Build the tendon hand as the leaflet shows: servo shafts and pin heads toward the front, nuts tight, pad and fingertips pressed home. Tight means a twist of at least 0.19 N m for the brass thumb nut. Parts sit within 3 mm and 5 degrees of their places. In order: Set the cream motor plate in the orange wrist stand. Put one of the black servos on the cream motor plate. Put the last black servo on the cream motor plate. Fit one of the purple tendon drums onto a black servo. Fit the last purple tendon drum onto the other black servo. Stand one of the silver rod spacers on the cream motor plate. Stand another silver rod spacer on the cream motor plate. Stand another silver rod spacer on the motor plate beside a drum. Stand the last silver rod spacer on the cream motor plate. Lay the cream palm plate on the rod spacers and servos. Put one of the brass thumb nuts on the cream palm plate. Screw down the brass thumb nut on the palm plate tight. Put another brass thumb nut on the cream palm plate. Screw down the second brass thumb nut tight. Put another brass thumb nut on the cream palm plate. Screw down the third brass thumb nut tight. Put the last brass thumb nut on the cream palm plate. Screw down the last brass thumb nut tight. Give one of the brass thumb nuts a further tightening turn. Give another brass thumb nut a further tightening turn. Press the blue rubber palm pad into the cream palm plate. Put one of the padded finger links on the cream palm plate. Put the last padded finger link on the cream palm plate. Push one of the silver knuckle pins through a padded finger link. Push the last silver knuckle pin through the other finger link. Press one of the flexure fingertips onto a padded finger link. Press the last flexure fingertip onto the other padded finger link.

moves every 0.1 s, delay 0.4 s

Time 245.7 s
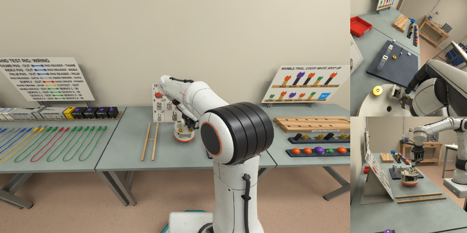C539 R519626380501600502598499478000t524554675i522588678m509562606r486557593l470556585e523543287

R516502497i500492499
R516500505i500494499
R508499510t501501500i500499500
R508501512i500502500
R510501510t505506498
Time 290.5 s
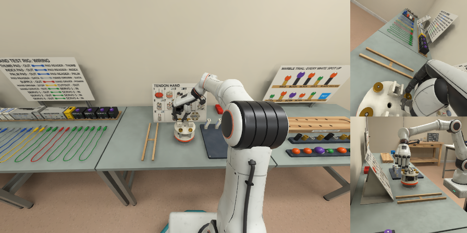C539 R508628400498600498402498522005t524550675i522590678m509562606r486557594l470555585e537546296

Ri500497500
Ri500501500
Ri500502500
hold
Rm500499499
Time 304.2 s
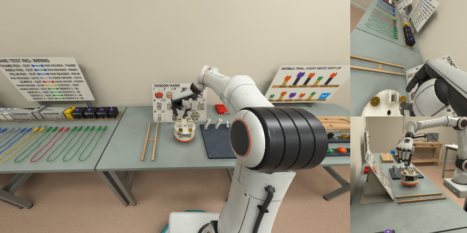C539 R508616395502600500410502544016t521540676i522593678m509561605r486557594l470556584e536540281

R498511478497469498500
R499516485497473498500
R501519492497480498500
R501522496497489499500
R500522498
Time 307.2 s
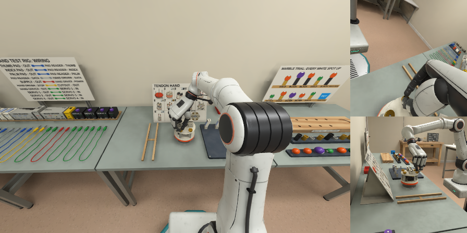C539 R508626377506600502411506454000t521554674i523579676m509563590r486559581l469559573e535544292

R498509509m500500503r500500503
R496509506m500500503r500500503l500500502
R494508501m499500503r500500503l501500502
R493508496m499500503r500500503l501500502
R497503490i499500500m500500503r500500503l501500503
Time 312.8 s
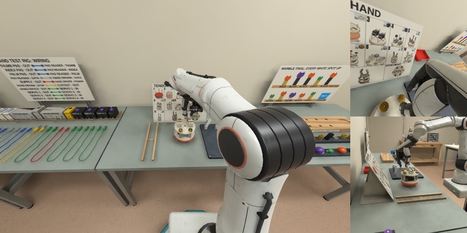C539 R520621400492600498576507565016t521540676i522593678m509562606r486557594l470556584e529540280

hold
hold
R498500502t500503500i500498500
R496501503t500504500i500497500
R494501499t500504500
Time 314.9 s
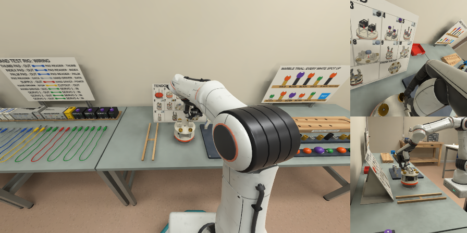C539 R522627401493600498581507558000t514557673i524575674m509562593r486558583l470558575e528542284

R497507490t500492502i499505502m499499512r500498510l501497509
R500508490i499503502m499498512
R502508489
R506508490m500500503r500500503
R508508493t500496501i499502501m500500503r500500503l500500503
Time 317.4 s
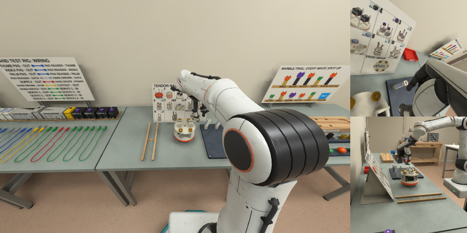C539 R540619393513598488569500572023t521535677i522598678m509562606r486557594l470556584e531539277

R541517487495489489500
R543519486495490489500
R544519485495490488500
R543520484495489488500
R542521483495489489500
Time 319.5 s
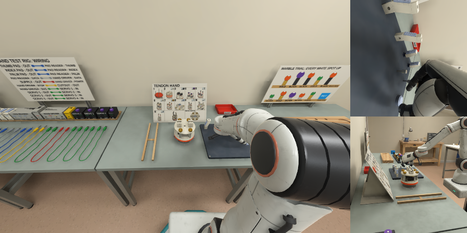C539 R606648371568571482524501597023t521535677i522598678m509562606r486557594l470556584e539538271

hold
hold
hold
Rt501503500i500497500
Rt501505500i500495500
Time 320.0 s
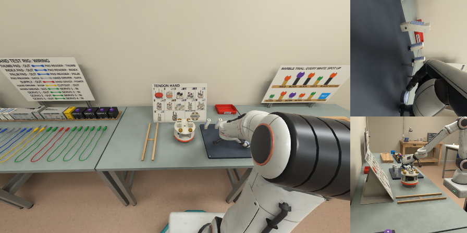C539 R611652370568571483523500597023t520536676i521598678m509562606r486557594l470556584e540538273

hold
Rt501505500i500494500
Rt501504500i500493500
Rt501504500
R500500499t501499500i501492499
R500495499i501491499
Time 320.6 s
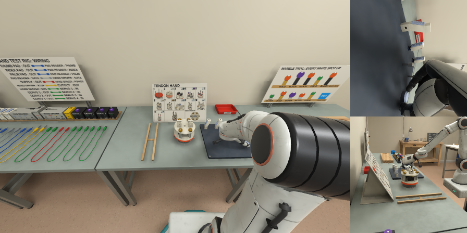C539 R610652370569571483523500597017t520540676i521595678m509562605r486557594l470556584e540538273

R501489499t501502500i501495499
R501483500t501509498i501495498m500500497r500500497l500500498
R501484499t501506499m500499495r500500496l500500496
R500490499t500503499m500500495r500500496
Rt500501500i500499500m500500495r500500496l501501496
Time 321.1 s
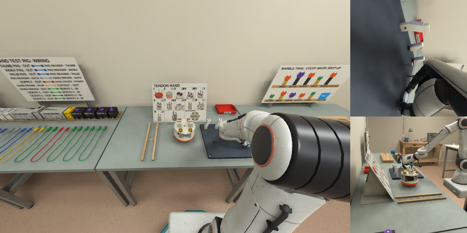C539 R611651369569571483523501597014t521539677i522587679m509562605r486557594l470556584e540538272

R500499500t499501501i499501502m500501505r500500504l500500504
hold
Rt500503501i500498501l500499504
Rt500505500i501494500
Rt500505500i501494500
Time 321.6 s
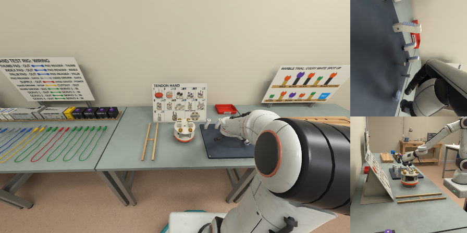C539 R611646369568571483523501597005t522546676i523583677m509562599r486557589l470556580e539538268

Rt500505500i501494500
Rt500504500i501494500
Rt500505500
Rt500495500i499508499
Rt500488500i499508498
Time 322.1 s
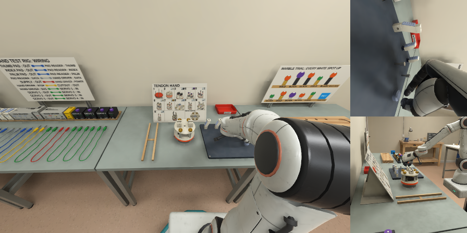C539 R611646369568571483523501597000t521551677i523579679m509562606r486557594l470555585e539538268

Rt500483500i498518499
Rt500486500i498517500
hold
hold
Ri500502500
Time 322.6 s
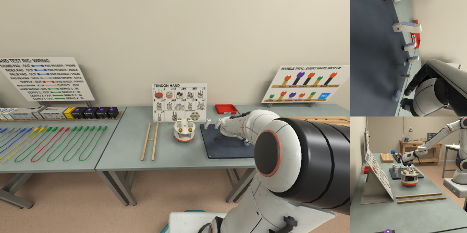C539 R611646369568571483523501597004t522547677i523582677m509562606r486557594l470555585e539538268

hold
R500504499
R500512499
R500516499
R500515499
R499510499
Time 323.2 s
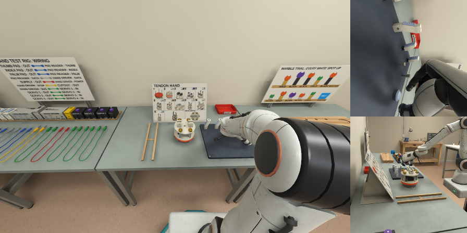C539 R611646369568571483523501597023t521535677i522597678m509562606r486557594l470555585e539538269

hold
hold
R500502499
Rt502504500i500499501
R500503499t501506500i500497500
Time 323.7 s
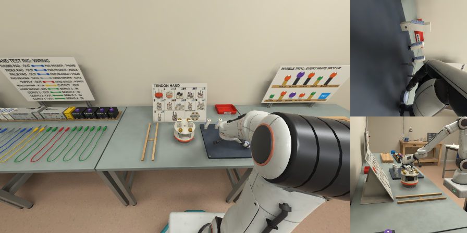C539 R611652369569571483523501597023t520535677i521597678m509562606r486557594l470555585e540538273

Ri500496500
Rt501506500i500494500
Rt502505500
Rt502505500i501493500
Rt502500500i501492500
Ri501491499
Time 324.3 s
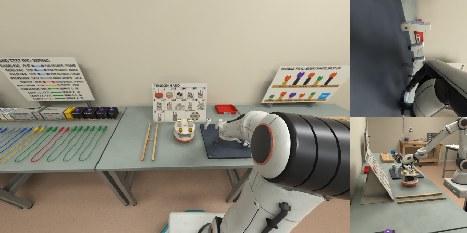C539 R611652370569571484523500597017t519540677i521595678m509562606r486557594l470555585e540538273

Ri502490499
Ri501489499
Rt501505499i501493498m500500499r500500499
Rt502510498i502490497m500500496r500501496l500501497
R501503498t502511497i502490496m500499495r500500496l501501496
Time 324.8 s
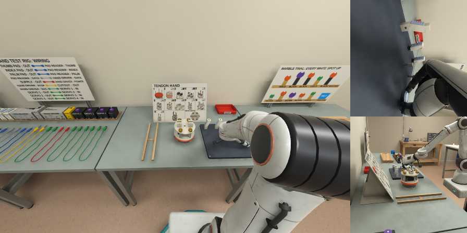C539 R611652370569571484523500597015t520541677i521591679m509562606r486557594l470555585e540538273

R501501498i502489497m500500495r500500496
Rm500500495r500500496l501501496
R500500498t501509498m500500496r500500496
R500495498m500500496r500501496l501501497
R500488499m500500496r500501496l500501497
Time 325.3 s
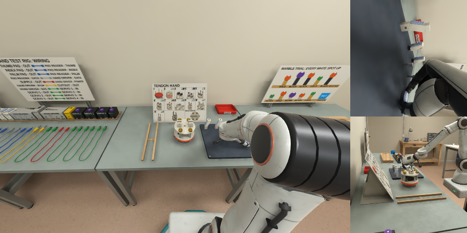C539 R611652370569571484523500597013t520541677i522589679m509562602r486557590l470556581e540538273

R500482500t501508499i501491498m500500496r500501496l500501497
R500483500t501506499i501493498m500500496r499501497l500501497
R500489500i501494499m500500499r499502499l500499500
Rm499500501r499501502l500499502
Rm499500503
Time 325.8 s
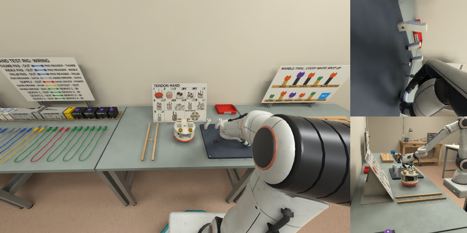C539 R611649369569571483523500597013t521541677i522588679m510563595r486558584l470558576e540538271

hold
hold
Rm500500501r500500501l501500501
hold
R499500500
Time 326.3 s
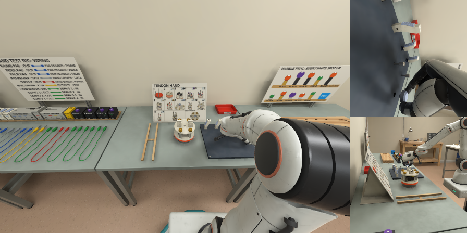C539 R611645369568571483523501597014t521541677i522589679m509562595r485559584l469557577e539538268

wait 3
R485495501500499500500
R469489504500498500500
R458484507500497500500
R455482508500497500500t500508498i500492498
R453480509500497500500t500509498m500500499r500500499l500500499
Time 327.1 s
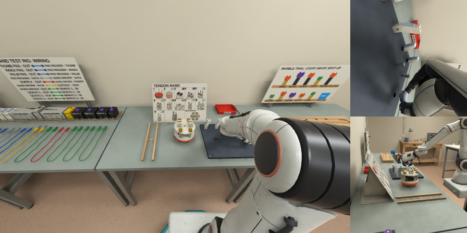C539 R610645370568571483523501597014t521541677i522589679m509562596r486559585l470557578e539538268

R452479510499497501500t501510498i501491497m500500498r500501498l500500498
R451480508499497501500i501490497m500501497r500501497l500501497
R450480507499497501500m500501496r500501496l501501497
R450480507500497501500m500501496l501501497
R451480508500497501500r500501497l500501498
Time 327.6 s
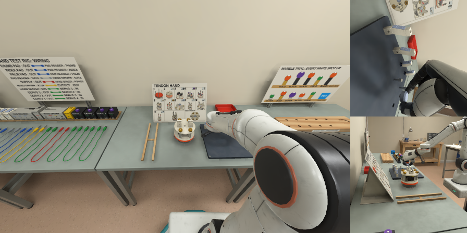C539 R587636375570570488517500598013t521541677i522589679m509562595r486559585l469557577e535537262

R452481507499497501500
R452481506499497501500
R452481506499497501500
R452480505499497501500
R453480506500497501500
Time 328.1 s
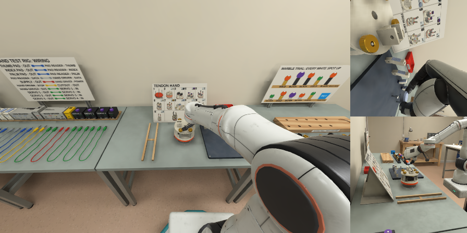C539 R563626379570571492512500599014t521541677i522588679m509564590r486560580l469559573e534537260

R452480507500496501500
R450483507499496500500
R452490507499497500500
R460507506500497501500
R471523504500497501500
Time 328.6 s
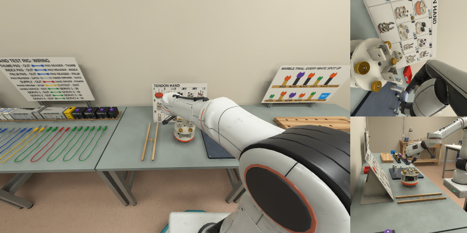C539 R537616383570571496506500600014t521541677i522588679m509564590r486561580l469559573e532537264

R485528502
R495524501
R501514500
Rt500508498i501493498
Rt500509498m500500501r500500501l501499501
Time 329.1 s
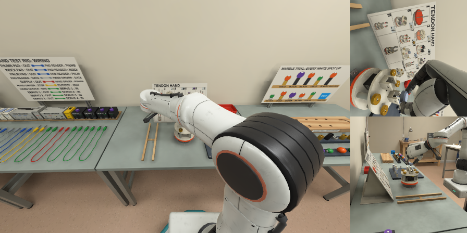C539 R514616387570571500499501600014t521541677i522588679m509564590r486561580l469559573e525539272

Rt500506499i501495499m500499502r500499502l501499502
Rm500499504r500499504l501499503
Rt501507499m500499504r500499504l501499503
Rm500500504l501499503
R502498499
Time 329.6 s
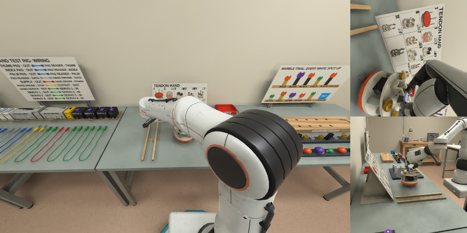C539 R512623387570571500499501600014t521541677i522588679m509564590r486561580l469559573e523540274

hold
hold
hold
R500507501
R500512503
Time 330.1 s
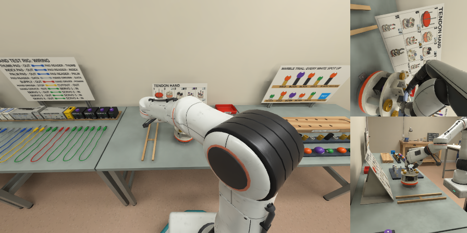C539 R513623387570571500499501600013t521541677i522589679m509563596r486559585l470557577e523539274

R501510503
R501503502500499500500
hold
R500499500
R499499499
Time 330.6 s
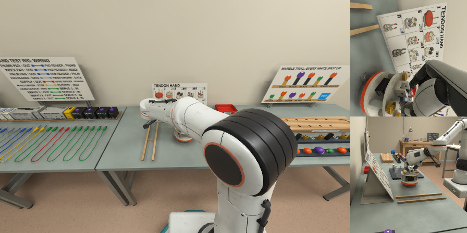C539 R513627388570571500499501600013t521541677i522589679m509563596r486559585l470557577e522540276

R499499498
hold
R502500498
R503500499
R503500500
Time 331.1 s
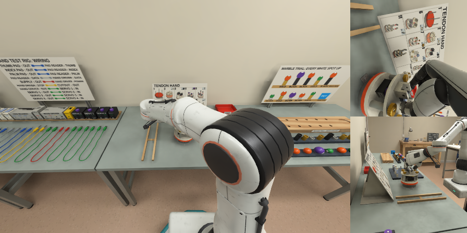C539 R512627389570571500498501600013t521541677i522589679m509563596r486559585l470557577e522540276

R502503500
R500505500
hold
Ri501493498
Rt504508498i501493498
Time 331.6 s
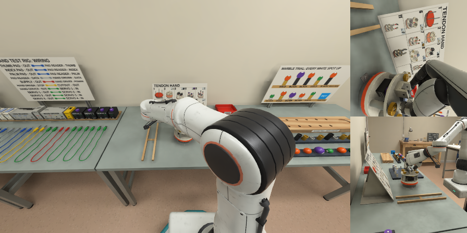C539 R513628389570571501498501600013t520541677i522589679m509563596r486559585l470557577e522540276

Rt504509498i501493498m500500498r500500499l500501499
Rt503507499i501494499
Rt501503500i500498500m500500499l500500499
Rt500499500i500501500m500500501r500500501l500499501
Rt500499500i500501500r500500501
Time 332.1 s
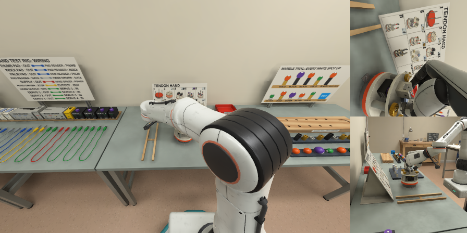C539 R512628389570571500498501600014t518540677i522588679m509563595r486559585l469557577e522540277

Rt501498500i500502500
R501500499t501498500i500503500
Rt501496499i499507499m500500502r500500501l501500501
Rt502496499i499507499m499499506r500499505l501499504
Rt502499500m499499507r500498506l501499505
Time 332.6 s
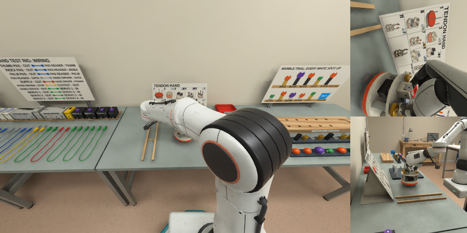C539 R512629389570571500498501600017t518538677i522589679m509563595r486559585l469557577e522540277

Rt502501500m500500503r500498505l501498504
Rm500500503r500500503l500500503
Rm500500503r500500502l500500502
Ri500499500
Rm500500502r500500501
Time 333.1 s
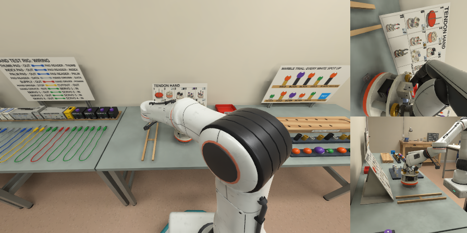C539 R512629389570571500498501600024t520535677i521598678m509562602r486557591l470555582e522540277

hold
R501499499500500501500
R502497499500500507500
R504494499500500514500
R505493498500500518500
R505493499500500519500
R505493499500500519500
